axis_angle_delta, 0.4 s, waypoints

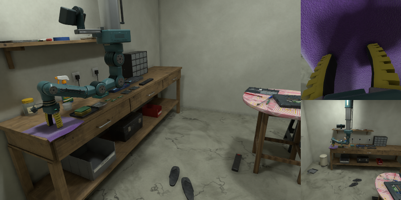R 454 7 108, 0 0 -100, 37 -93 0, 60. Base. Camera 671 1098 574, -63 -70 -33, -73 68 -5

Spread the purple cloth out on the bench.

position: 0.5 2.2 2.3; rotation: -0.85 -0.49 0.18 5.8; gripper: 6.0
base: 0.0 0.0 0.0
